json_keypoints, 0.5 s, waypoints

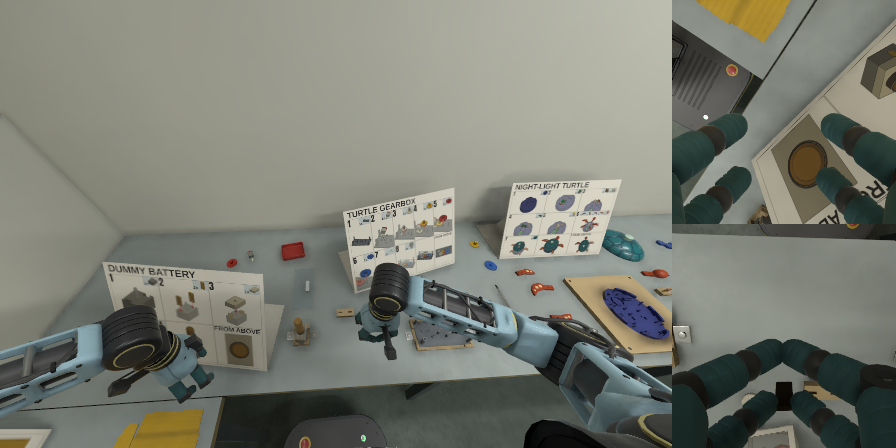R 323 -118 152, 0 0 -100, -2 100 0, 0, tips 19 -7 129, 19 5 128, -19 11 130, -19 -12 131. L 269 293 162, 0 0 -100, 84 54 0, 41, tips 19 29 131, 19 -29 131, -19 -28 131, -19 29 131. Base. Camera 128 -4 743, 70 -6 -71, -8 -100 0
{"right": {"points": [323.2, -117.7, 272.0, 323.5, -127.7, 152.0, 323.2, -107.7, 152.0], "thumb": [18.6, -6.6, 128.8], "index": [18.6, 5.5, 128.1], "middle": [-18.6, 11.5, 130.5], "ring": [-18.6, -11.6, 130.5]}, "left": {"points": [268.7, 293.1, 282.0, 294.9, 309.7, 162.1, 243.2, 276.6, 162.0], "thumb": [18.8, 28.8, 131.1], "index": [18.6, -28.8, 130.8], "middle": [-18.6, -28.4, 130.6], "ring": [-18.6, 28.5, 130.7]}, "base": [0.0, 0.0, 0.000]}

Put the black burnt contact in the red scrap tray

{"right": {"points": [326.5, -118.7, 270.9, 326.5, -128.6, 150.9, 326.1, -108.6, 150.9], "thumb": [18.6, -2.5, 127.1], "index": [18.6, -0.8, 124.9], "middle": [-18.6, -2.0, 124.3], "ring": [-18.6, 1.9, 124.4]}, "left": {"points": [271.8, 292.1, 281.5, 298.0, 308.8, 161.6, 245.9, 275.4, 161.5], "index": [18.6, -28.9, 130.7], "middle": [-18.6, -28.6, 130.6], "ring": [-18.6, 28.4, 130.7]}, "base": [67.4, -19.7, 0.225]}
